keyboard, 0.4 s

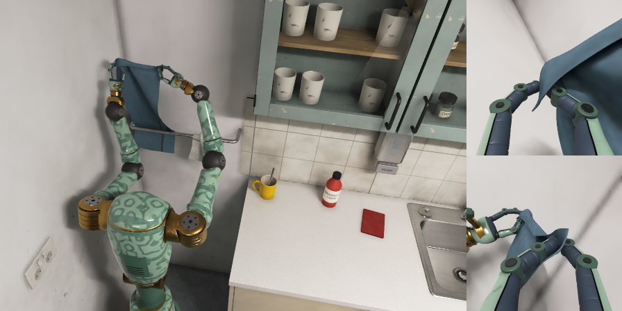R -236 635 1235, -89 -35 30, 46 -60 65, 0, tips 0 6 93, 0 8 98. L -389 631 1260, 3 -81 58, 76 39 51, 0, tips 0 4 96, 0 -7 97. Camera 1307, 3 64 77, 100 -5 0

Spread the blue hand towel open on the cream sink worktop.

R> d5 r104 s31 k10 e2 j10 L> d5 r102 s31 i7 e17 l4
